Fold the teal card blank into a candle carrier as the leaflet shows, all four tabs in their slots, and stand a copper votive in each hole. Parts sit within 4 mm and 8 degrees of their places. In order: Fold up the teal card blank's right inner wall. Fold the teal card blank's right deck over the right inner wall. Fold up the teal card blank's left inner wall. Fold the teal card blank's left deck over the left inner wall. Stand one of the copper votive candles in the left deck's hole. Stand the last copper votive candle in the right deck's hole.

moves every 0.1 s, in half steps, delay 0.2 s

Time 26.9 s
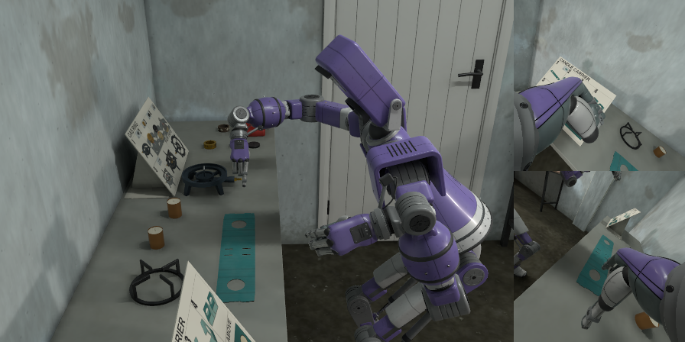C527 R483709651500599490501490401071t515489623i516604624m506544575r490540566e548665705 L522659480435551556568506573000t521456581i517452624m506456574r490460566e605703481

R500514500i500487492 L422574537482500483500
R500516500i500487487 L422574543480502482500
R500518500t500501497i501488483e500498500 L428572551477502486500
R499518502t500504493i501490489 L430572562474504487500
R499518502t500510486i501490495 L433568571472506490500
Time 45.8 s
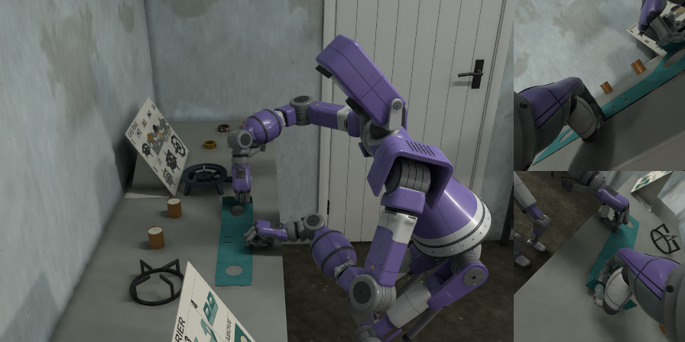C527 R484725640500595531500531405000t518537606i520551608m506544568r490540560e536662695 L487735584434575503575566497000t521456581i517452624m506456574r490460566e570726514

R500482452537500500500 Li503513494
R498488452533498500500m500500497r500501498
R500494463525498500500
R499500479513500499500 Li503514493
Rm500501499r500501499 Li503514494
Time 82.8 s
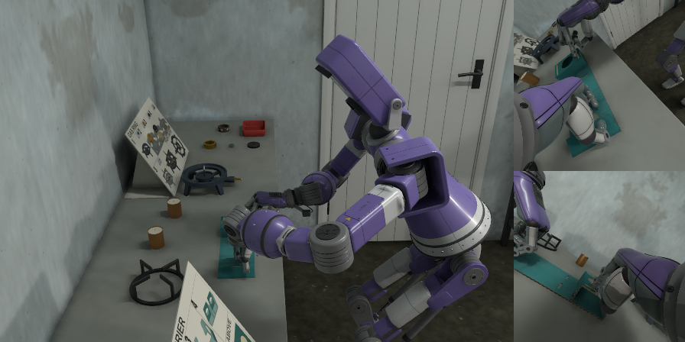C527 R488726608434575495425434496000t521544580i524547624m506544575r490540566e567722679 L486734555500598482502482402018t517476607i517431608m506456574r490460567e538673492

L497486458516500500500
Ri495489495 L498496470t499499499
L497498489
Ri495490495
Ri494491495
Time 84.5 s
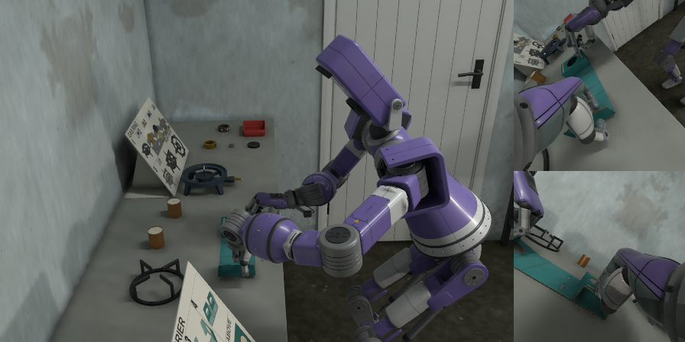C527 R488726606435575494425434495000t521544580i517548625m506544575r490540566e567723679 L486731547500599488503488401011t517472606i518436608m506456574r490460567e543672488

Lt500498500i500505500
Lt500497500i501505500
Ri502490496 Lt500496500i501505500
Lt500496500i501505500
Ri501490496 Lt500496500i500505500
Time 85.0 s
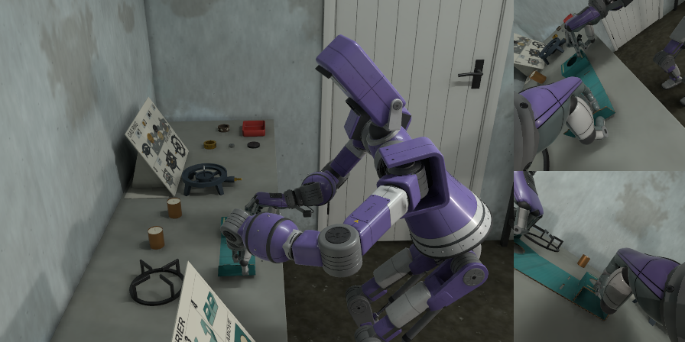C527 R488726606435575494425434495000t521544580i517547624m506544575r490540566e567723679 L486731547500599488503488401004t517468606i518442608m506456574r490460567e543672488

Lt500497500i500505500
Ri501491496 Lt500497500
Lt500501499i500501499r500500499
Lt501499498i501502498m500500498r500500498
Lt501496497i501504496m500500497r500500497
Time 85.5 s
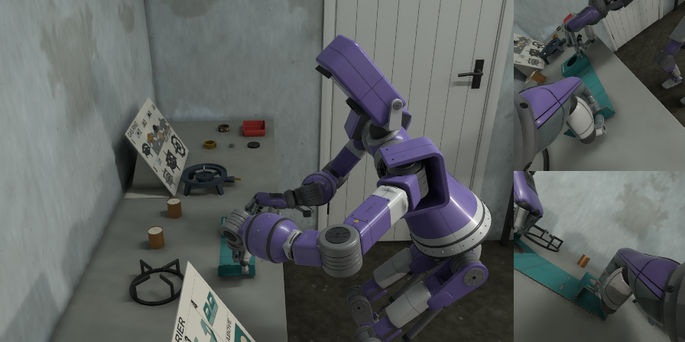C527 R488726606435575494425434495000t521544580i517547624m506544575r490540566e567723679 L486731547500599488503488401000t517464607i519448609m506456574r490460567e543672488

Li501505497m500500497r500500497
L500492508494500498500t500494498i501505498m500500497r500500497
Ri501492497 L499478518480500499500m500500497r500500497
L498468531468502498500i501505497m500500497r500500497
L498468539463502498500t500494498i500506497m500500497r500499497
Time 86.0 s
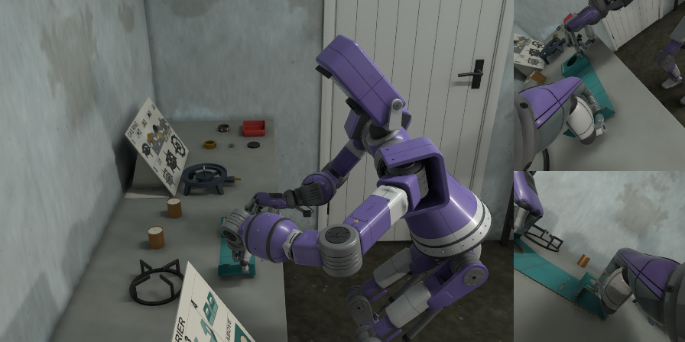C527 R488726606435575495425434495000t521544580i517546624m506544575r490540566e567723679 L486730548500599485503485401000t518463605i520450607m506456570r490460562e541671489

L497472543463500498500m500500497r500499497e449464553
Ri501492496 L498476547463500498500e446466564
L495482548463500498500t501493496i501506495m500500497r500499497e448472571
Ri500493497 L495488548465500499500e454476571
Ri500493497 L498494539473500501500
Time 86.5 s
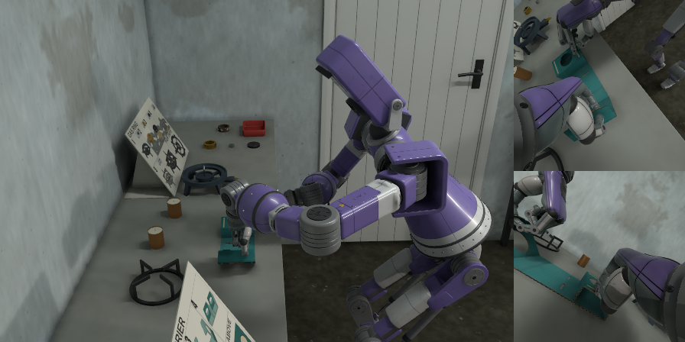C527 R488726606435576495425434495000t521544580i517547624m506544575r490540566e567722679 L486722556501589455502455411000t517464607i519449609m506456566r490459558e528663503

L498498522485500500500t501492497m500499498r500499499
Ri500494497
hold
Ri499495498
Ri499496498
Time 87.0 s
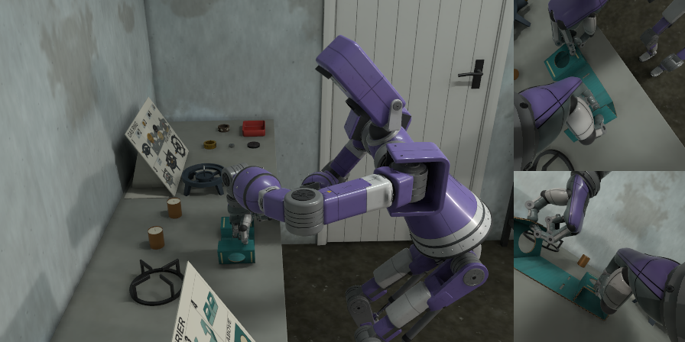C527 R488726606435575495425434495000t521544580i517547624m506544575r490540566e567723679 L485720562501581441503441419000t517465606i519449608m506455563r490457556e524660511

Lt501494499i501505498
Ri498497498 Lt502500506i498494509m500500502r500500501
Lt501519518i496471518m500502504r500501503
Ri498498499 Lt493538517i495453514m500500506r501503506
Lt496540510i498456505m500500506r500502508
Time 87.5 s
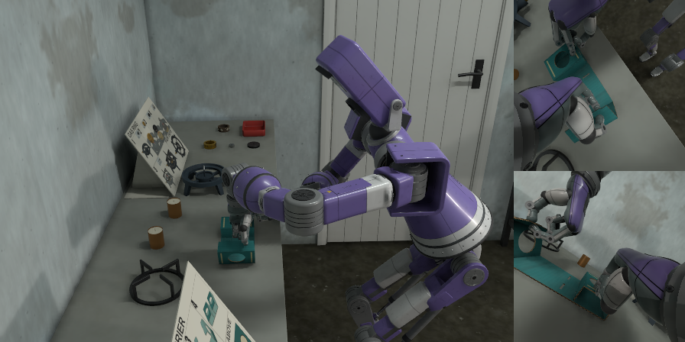C527 R488726606435576494425435495000t521544580i517547624m506544575r490540566e567723679 L485720562501581441502441419005t519468614i517440619m506456564r490457557e524660511

Ri497499499 Lt500527501m500500506r500502507
Lt502513498i501490498m500500506r500500505
Ri497499499 Lt501507499i501496499m500500504
Ri497500499 Lt499504499m500500502
hold
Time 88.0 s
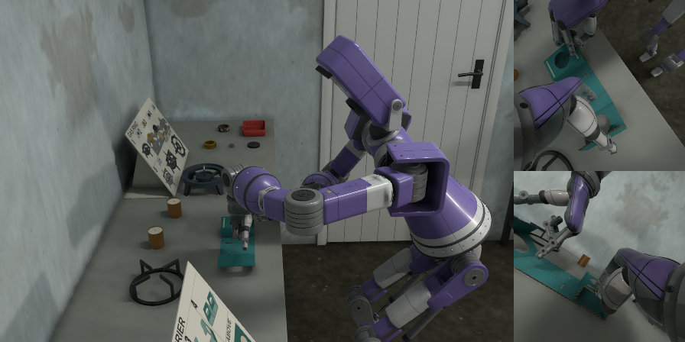C527 R488726606435576494425435495000t521544580i517548625m506544575r490540566e567723679 L485720562501581441502441419070t516510624i515395624m506456574r490460566e524660511

Ri497500499 L497502497508500500500
Ri497500499 L492500492523500500500
Ri496501499 L488500484533500500500
L486498482537500502500
L486500482539500500500
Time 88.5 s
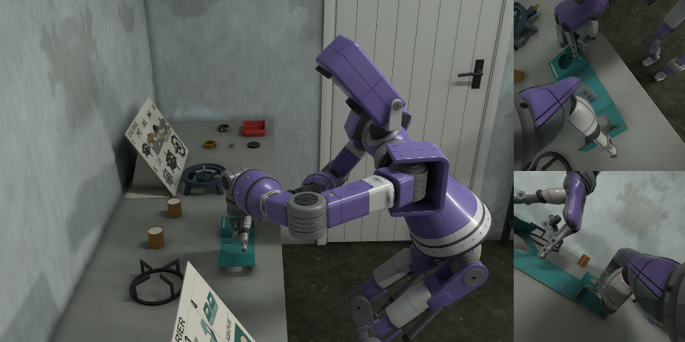C527 R488726606435576494424435495000t521544580i517549625m506544575r490540566e567723679 L484720561501588452502452412072t515512623i516394624m506456574r490460566e527662506

Ri496501500 L486498482539500500500
L486500482539500502500
L486500482541500503500
Ri497498498 L486502482539500500500e531522471
L486504484539500500500e527522476
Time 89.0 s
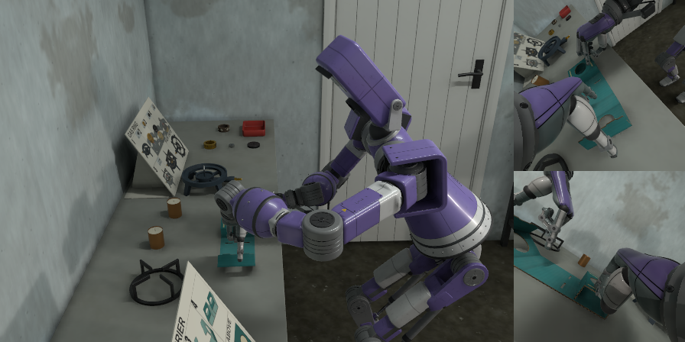C527 R489726606435576494424435495000t521544580i516551626m506544575r490540566e567723679 L481720558500599486502486401072t515512623i516394624m506456574r490460566e535669495

Ri498497498 L487504486539500502500
Ri497499499 L491508487539500500500
Ri497500499 L493508488539500500500
L494512490539500500500
Ri497501499 L496514491539500502500
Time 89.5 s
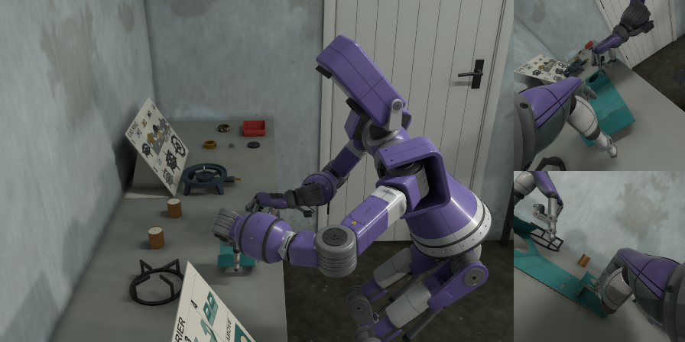C527 R488726606435576494424435495000t521544580i517550625m506544575r490540566e567723679 L479721555500598521502521402072t515512623i516394624m506456574r490460566e542676490

L498516493539500502500
L498512501537500500500
L498502516535500499500
L498492531533500500500e501526513
Ri496501500 L497482543529500501500e498522514
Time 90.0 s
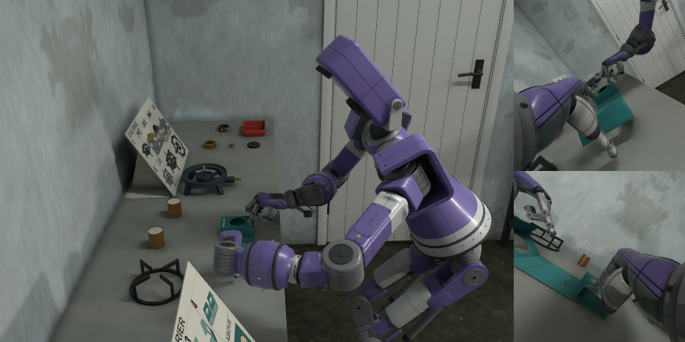C527 R489726606435576494424435495000t521544580i517550625m506544575r490540566e567723679 L479722556499585552502552415072t515512623i516394624m506456574r490460566e545687491

L498480547520500501500e497526518
Ri497501499 L497484549515500500500e495526519
Ri497498498 L497488549508500500500
Ri498497498 L498488547506500500500
L496486545
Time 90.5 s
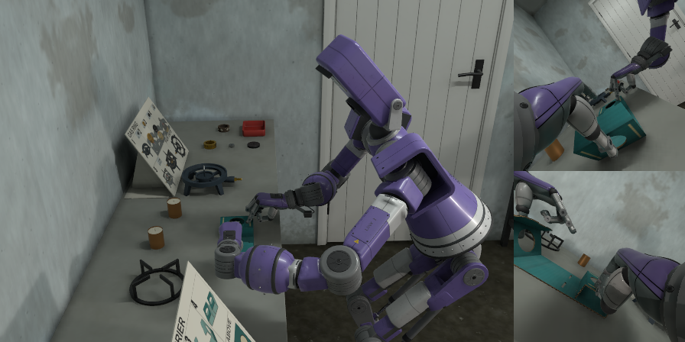C527 R489726607435576495424435495000t521544580i516552626m506544575r490540566e567723679 L478718568498575566501566425073t515513623i516394624m506456574r490460566e544692495

L496484545500500500500
L498484547494500500500t500498501
L498488547488500499500
L497494549484500500500
L497500551480500499500e474474514
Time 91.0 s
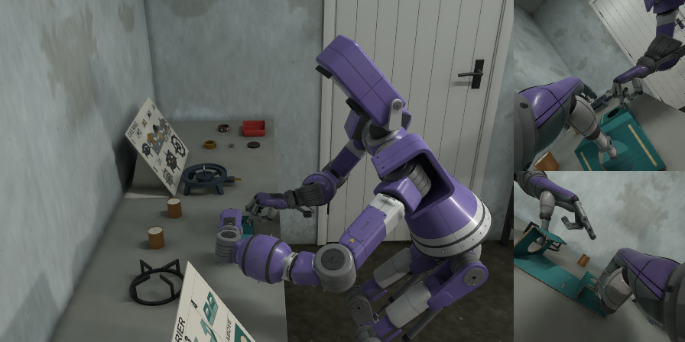C527 R488726607435576495424435495000t521544580i517551625m506544575r490540566e567723679 L478714580499577564501564423074t515514622i516394624m506456574r490460566e541692498

L497506549480500499500t501496502e471472517
L496510547479500501500t501495502
L498518547479500501500t501494502
L498522545480500499500t501494502
Ri498498499 L497528543480500499500t502493502
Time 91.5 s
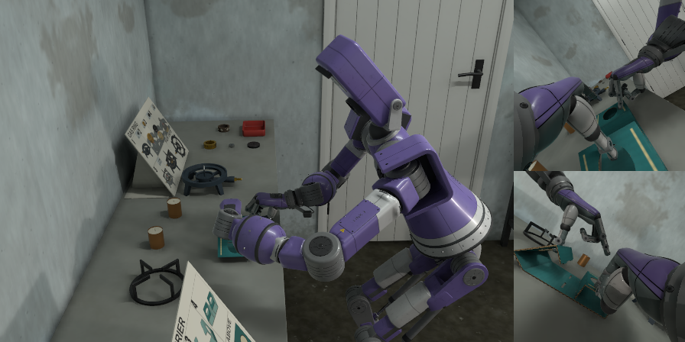C527 R488726607435576495424435495000t521544580i517551625m506544575r490540566e567723679 L478716591499587549501549413075t514515622i516394624m506456574r490460566e534686503

L498532539482498499500
L499526529487498501500t502494502
L498514514
Ri498497499
hold
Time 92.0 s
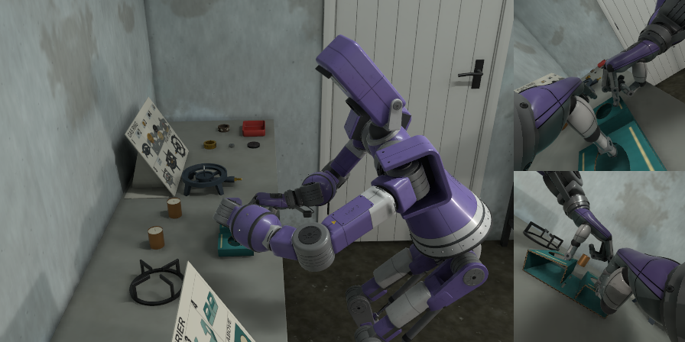C527 R488726607435576495424435495000t521544580i517551625m506544575r490540566e567723679 L478722598499593537502537407072t515512623i516394624m506456574r490460566e530684509

Ri498496498 L499502502
Ri499495497
Ri499494497
hold
hold
L498502506
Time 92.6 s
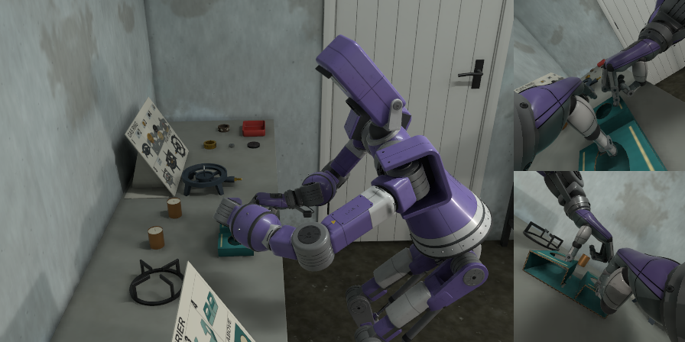C527 R488726607435576495425435495000t521544580i517551625m506544575r490540566e567723679 L478722599499593537502537407071t515511623i516394624m506456574r490460566e530684509

L499502510t502497501
Ri499495498
L499502504
hold
hold
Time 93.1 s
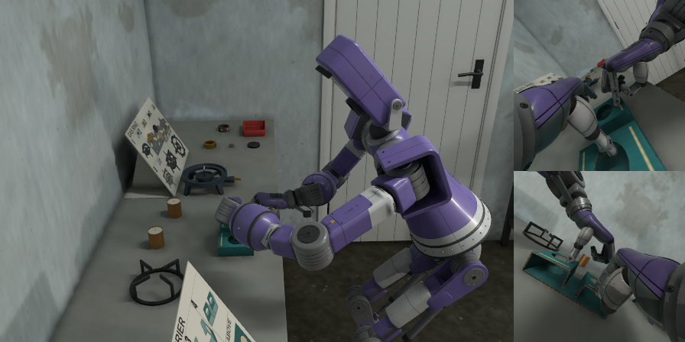C527 R488726607435576495425435495000t521544580i517550625m506544575r490540566e567723679 L478722600499593537502537407072t515512623i516394624m506456574r490460566e529684510

hold
Ri499496498 L499502502
Ri499496498
Ri499496498
Ri499496498 L499502502t502497501
Ri499496498
Ri499496498
hold
Lt502496501
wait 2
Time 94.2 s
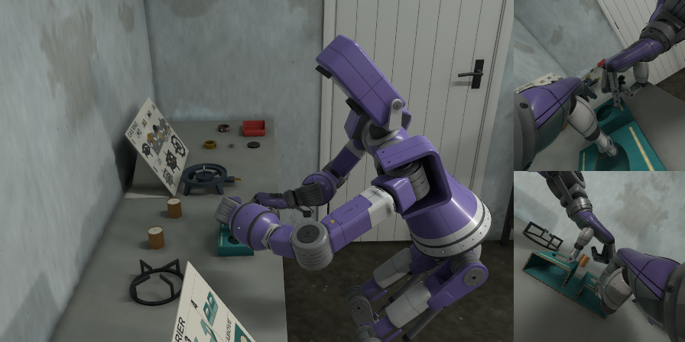C527 R488726607435576495425435495000t521544580i517550625m506544575r490540566e567723679 L478722600499593537502537407072t515512623i516394624m506456574r490460566e529684510

hold
Ri499497498 L499502502t502496500
hold
Lt502496501
Ri499497498 Lt504498501
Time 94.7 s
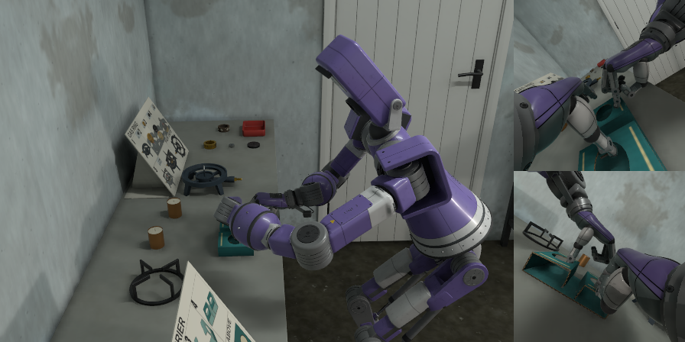C527 R488726607435576495425435495000t521544580i517550625m506544575r490540566e567723679 L478722600499593537502537407071t516511623i516394624m506456574r490460566e529684510

Ri499497498 Lt502498501
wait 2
Lt501497500
Lt500497500
hold
Lt501498501
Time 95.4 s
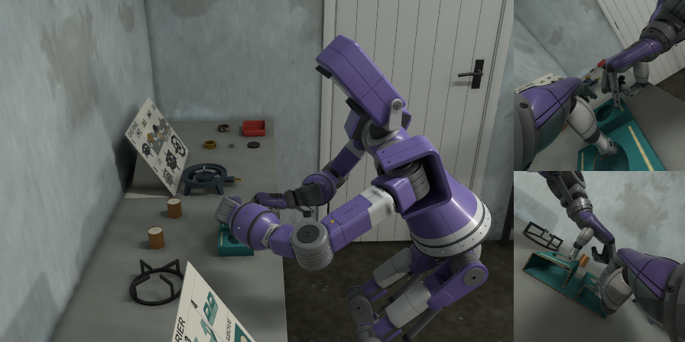C527 R488726607435576495425435495000t521544580i517550625m506544575r490540566e567723679 L478722600499593537502537407069t516510623i516394624m506456574r490460566e529684510

L498496493t501499501
Ri499497498 L495486478
Ri499497498 L495472465t500499500
Ri499497498 L496460462t499502500e505474474
Ri499498498 L493458465501502498500t499503500e501472482
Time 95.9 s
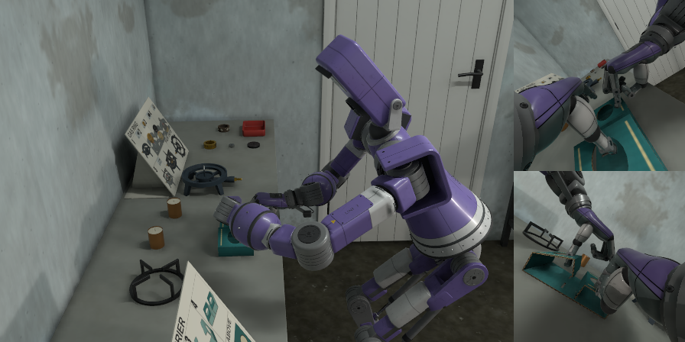C527 R488726607435576495425435495000t521544580i517550625m506544575r490540566e567723679 L477719597499593538502538407068t517509623i516394624m506456574r490460566e530683508

L482462466t499503500
L467472475
L453482492
L453500514
L467516532
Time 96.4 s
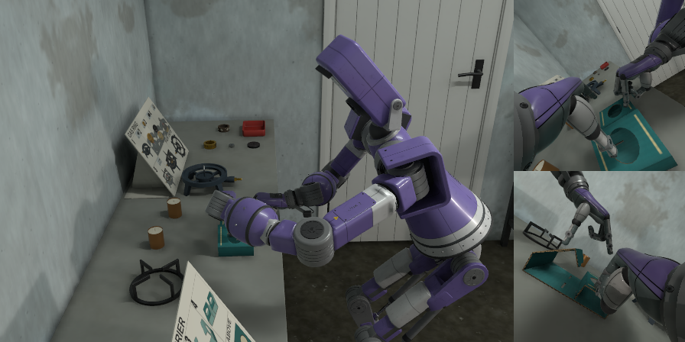C527 R488726607435576495425435495000t521544580i517551625m506544575r490540566e567723679 L472710590500593538501538407072t515512623i516394624m506456574r490460566e528678507

L484526537
L494534531
L496532522
L499528512
L498522508
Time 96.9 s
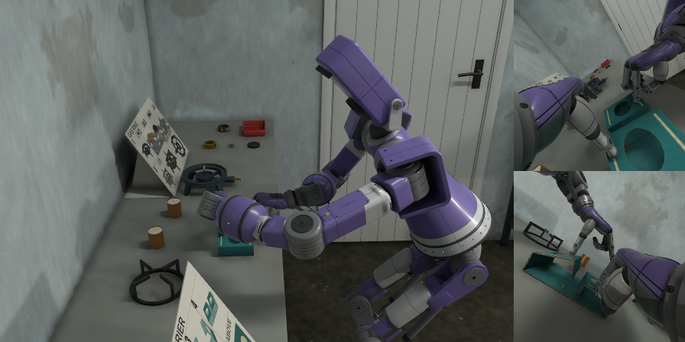C527 R488726607435576495425435495000t521544580i517551625m506544575r490540566e567723679 L467716597500593538501538407073t515513623i516394624m506456574r490460566e525681516

L499516504
L497510503
L498508501
hold
hold
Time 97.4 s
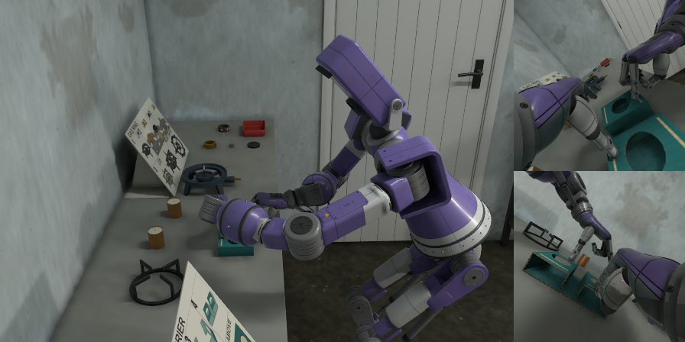C527 R488726607435576495425435495000t521544580i517551625m506544575r490540566e567723679 L467719599499593537501537407073t515513623i516394624m506456574r490460566e525682518

Lt500498501
Lt499498501
Le506514502
L500504500t499496501i500501500e505520503
R498512501 L500484500t499491502i499507502e504510501
R498506501 L498458499502498501500t500490502i500511502e500490492
R498490501 L488444497505490497500t500493501
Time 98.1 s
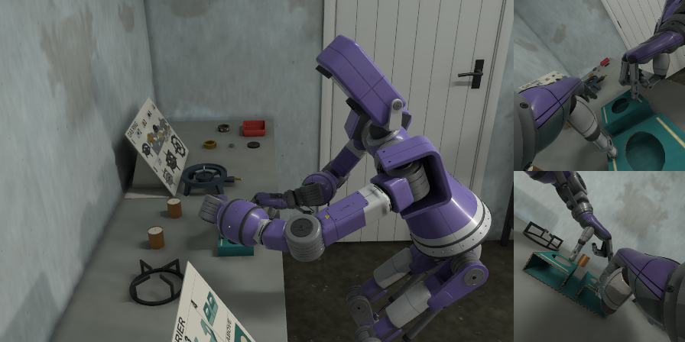C527 R488726607435576495424435495000t521544580i517551625m506544575r490540566e567723679 L467718599500593537501537407068t515510624i515397624m506456574r490460566e525684518

R499474502 L479450492509480490500t500496500i500505500
R493456504499502498500e475490500 L473468491512472487500t500497500i500503500
R483448510495504497500i499501500e467486500 L470486490514468487500t500497500
R466456520487508494500i500501500 L468500487514466487500
R449474528480510490500 L468504487514466485500t500501500i500499500
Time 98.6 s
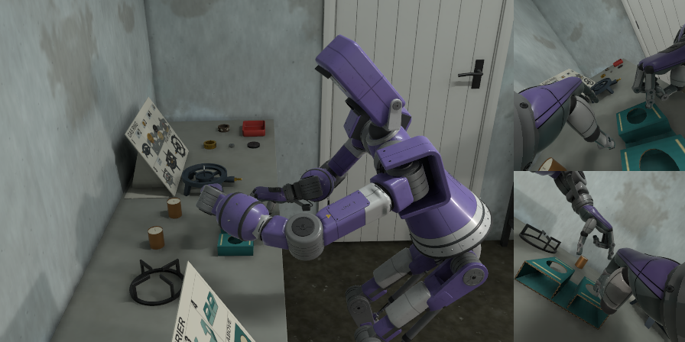C527 R486718608437577495423436497000t521544580i518546624m506544575r490540566e563721679 L462708597499590544521543412054t515501625i515407626m506456574r490460566e526682515

R439486534476512489500i500501500 L468504489514466485500t500499500i499500500
R439492535474514489500 L468504489514466487500t500494500i500505500m500500499r500500498
R439492535474514489500i499503501e480488499 L470504490514466487500t500489501i500510501m500500497r500500497
R439492535476514489500e478486498 L470504490514466485500t500501500i500498500m500500501r500501500
R439494535476514489500i500502501e478488496 L470504490514466485500t500504499i500496499m500500501r500500501
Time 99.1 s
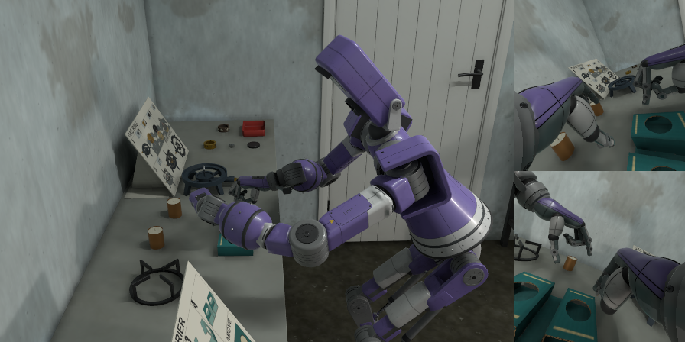C527 R472714616443581485418445518000t521543580i518545623m506544575r490540566e557718678 L454708595496584554551548429046t515495625i515412626m506456573r490460565e528684512

R439494535476514489500e477490492 L468504489514464487500t500505499r500500502
R441494534476514489500i500502501e477490492 L470504490512466487500
R441492536476514489500e476488489 L472504490514466487500i500499500e499480489
R439494535476514489500e474488489 L470504490514466487500
R439494535476514489500e473486486 L470504488514466487500
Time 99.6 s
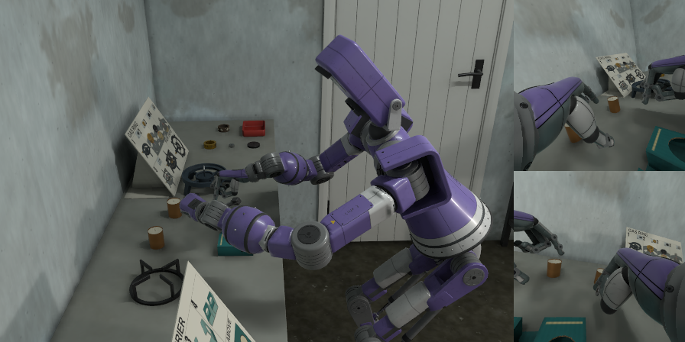C527 R457712625448582474417460539000t521544580i518547624m506544575r490540566e551715677 L445709593489578561576547455051t515498624i515408625m506456574r490460566e529683509

R443494535476514489500e473486486 L472504490512468487500
R449494530479512492500e474486487 L473502493512470487500e489462501
R449496530479512492500 L475502493512472487500
R444494533478514490500 L473502493514470487500
R443494535476514489500 L469504492514466487500
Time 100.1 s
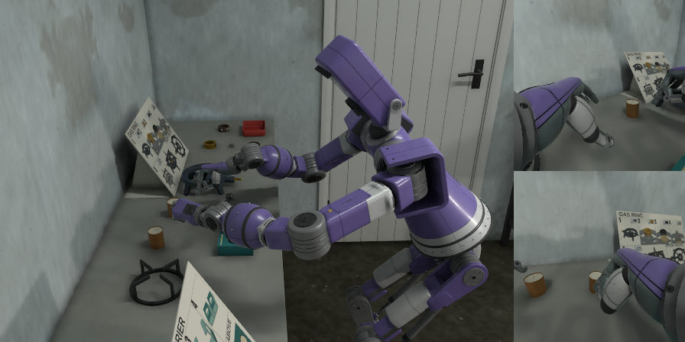C527 R442711633452579463420477555000t521544580i518547624m506544575r490540566e544711673 L438710590480573565590540483051t515498624i515408625m506456574r490460566e527675509

R441494534476514489500 L468506489514464485500
R446496533478514490500 L468504487512464485500
R451496528482512491500 L468504487512464485500
R466496520485508494500 L470504490514464487500
R483498510 L469504492514466487500
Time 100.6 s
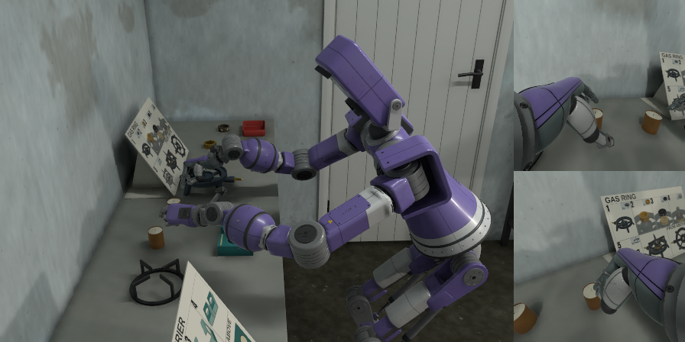C527 R428710641454575452426497567000t521544580i518547624m506544575r490540566e535705668 L430710588469569566595528515051t515498624i515408625m506456574r490460566e528688515

R495500503498502499500 L469504492514466485500e492512539
L469502492514466485500e487504540
L471504492512466487500e487504540
L471504492512466487500e486502544
L470502494512466487500e488496546
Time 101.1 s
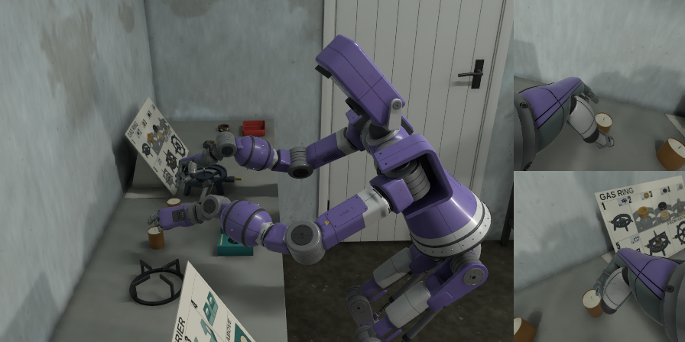C527 R426709642454574451427500568000t521544580i518547624m506544575r490540566e534703667 L421711586458565563588512545051t515498624i515408625m506456574r490460566e526691525

L474502495511470489500
L480502497508478492500
L490500497503488495500
hold
hold
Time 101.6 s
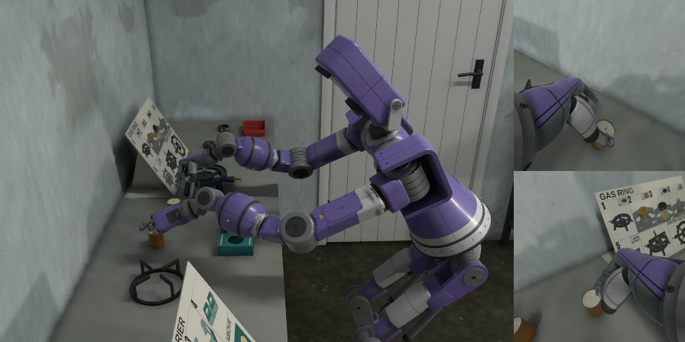C527 R426709642454574451427500568000t521544580i518547624m506544575r490540566e534703667 L415712584451564559577500564051t515498624i515408625m506456574r490460566e523690534

hold
hold
L496526515
L493552527498500499500
R499500502 L493562527
L493552517
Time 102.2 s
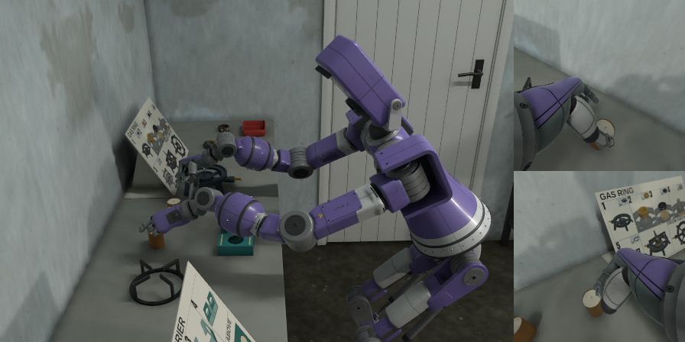C527 R426709642454574451427500568000t521544580i518547624m506544575r490540566e534703667 L415717587451565558577500564051t515498624i515408625m506456574r490460566e523691538

L496532507
hold
hold
hold
hold
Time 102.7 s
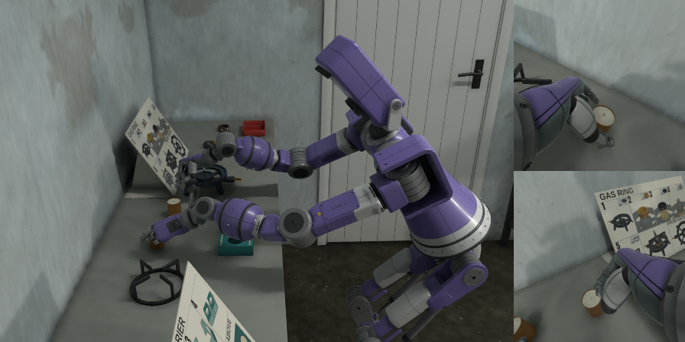C527 R426709642454574451427500568000t521544580i518547624m506544575r490540566e534703667 L414724589451565558576500564051t515498624i515408625m506456574r490460566e523692543

hold
hold
L500498500
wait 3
L500502500t500495500i500505500
hold
Lt500495500
Lt500495500i500505500
Lt500495500i500505500
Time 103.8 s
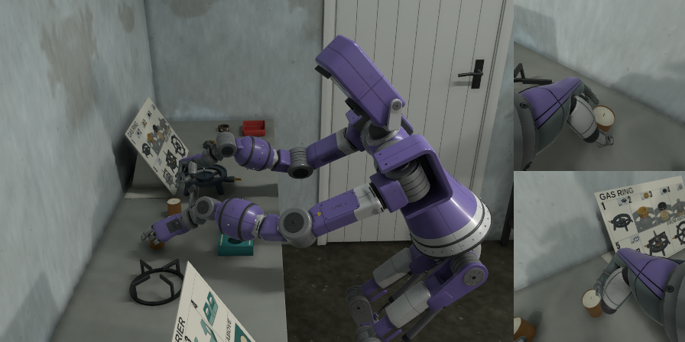C527 R426709642454574451427500568000t521544580i518547624m506544575r490540566e534703667 L414724589451565558576500564045t515494624i515412625m506456574r490460566e523692543

Li500505500
Lt500496500i500505500
Lt500496500i500505500
Li500505500
Lt500497500i500505500
Lt500496500i500505500
